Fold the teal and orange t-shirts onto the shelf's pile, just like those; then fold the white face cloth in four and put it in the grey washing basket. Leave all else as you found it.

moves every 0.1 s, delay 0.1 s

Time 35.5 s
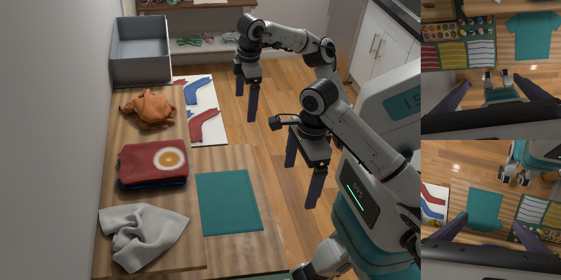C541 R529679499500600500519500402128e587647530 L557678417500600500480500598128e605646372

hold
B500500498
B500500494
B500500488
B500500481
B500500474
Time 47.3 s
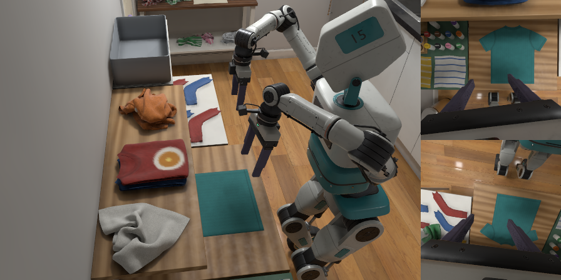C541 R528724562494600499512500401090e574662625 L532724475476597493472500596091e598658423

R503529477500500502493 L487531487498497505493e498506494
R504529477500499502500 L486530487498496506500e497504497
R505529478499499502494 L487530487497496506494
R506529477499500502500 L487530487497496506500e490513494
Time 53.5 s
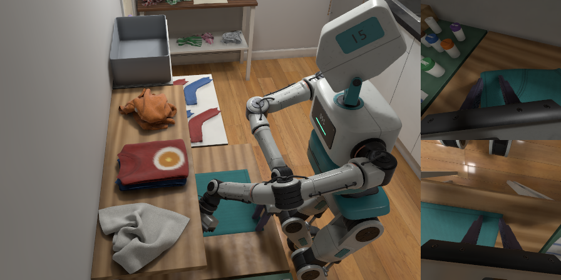C541 R546808482474597497512500401045e547723555 L473807454449574456435500576045e558717443

hold
R500503500
hold
hold
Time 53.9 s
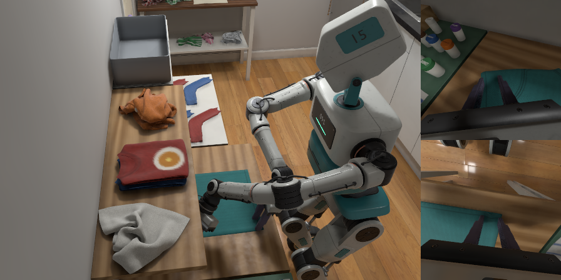C541 R546807482474596497512500401040e547723555 L473807454449574456435500576039e558717443

R500503500499500499494 L500505500501500500495
R500503501 L500505501
R500503503500500499494 L499505502500500499494
R500503503
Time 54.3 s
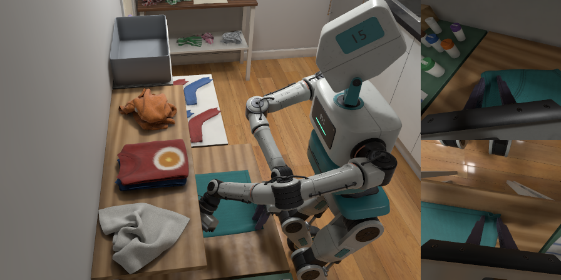C541 R546807483475597497512500401028e546723556 L473807454449574456434500575028e558717444

R500503503500500500495 L499505503501501499494
R499503504 L499505504
R499503504500500500494 L499505503501500499494
R499504504 L498505504
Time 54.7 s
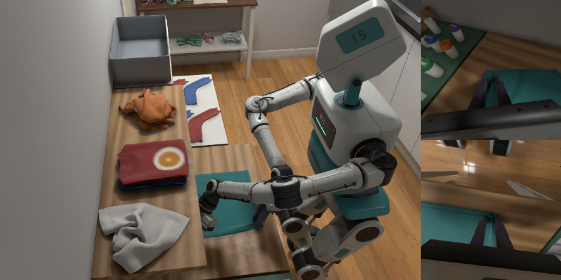C541 R546807484474597496512500401017e546723557 L472807455449574456435500576017e558718445

R499504504500501499494 L498505504501500500494
R499503505 L499505503
R499503504500500500497 L499505503500500499497
R499503504 L498505503
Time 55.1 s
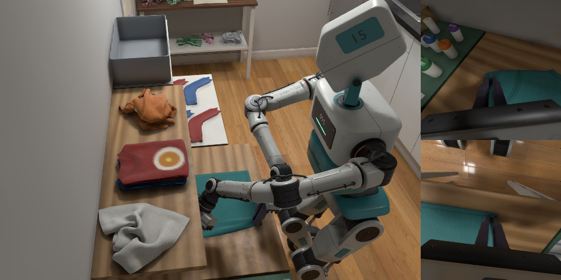C541 R546807485474597496512499401007e545723559 L471807456449574456434500575006e557718446

R499504504501500500495 L498505503501501499495
R499504504 L499505504
R499503504 L499505503
R499503505 L498505504
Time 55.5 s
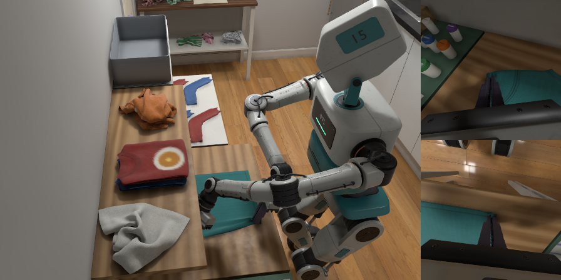C541 R546807486474597497512500401004e545723560 L471807457449574456435500576004e557718447

R499504504 L498505504
hold
hold
R499503502
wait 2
R500503502
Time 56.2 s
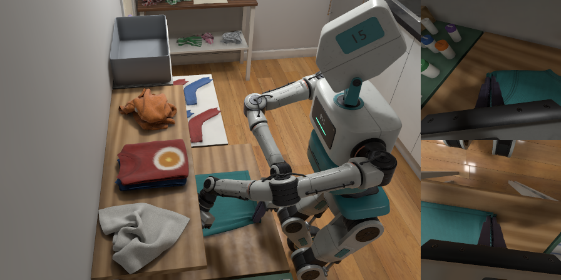C541 R546807487474596497512500401004e545723560 L470807457449574456435500576004e557719448

hold
R499503501500500499500
R499503501
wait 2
R499502501 L500502501
R499501501499500500500 L501498502
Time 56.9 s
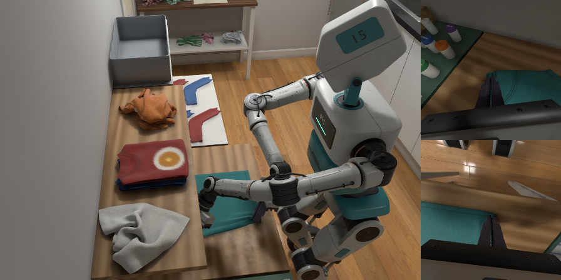C541 R546807487475597496512499401004e545723561 L470807457449574456435500576004e557719448

R500498502497501500500 L500492503501502500500
R500495502495501499500 L499486503500503500500
R500493501495500499500 L499483504500503500500
R499493502495500499500 L499482506500503500500
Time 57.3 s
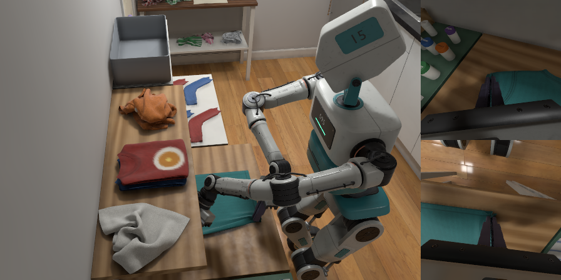C541 R545806488475597491512494401004e543722565 L470803459448575459437499578004e557714445

R499493502494500499500 L500483507500504499500
R499494503494500499500 L500483508500505499500
R499494503495500499500 L499484511500507500500
R500494503495500499500 L498484514500508500500
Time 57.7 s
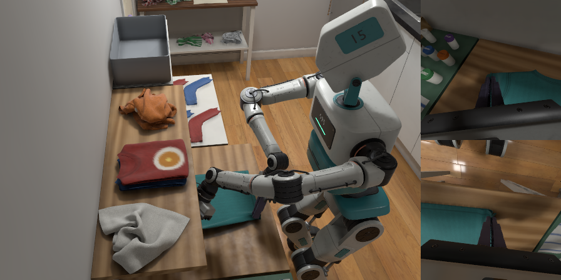C541 R545803489476596483512486402004e542721572 L470795462445575462443500582004e558709443

R500495504495500499500 L497486514500508500500
R499496504494500499500 L496487514500508500500
R499496504495500499500 L497489515500508500500
R500496504495500500500 L497490515500509500500
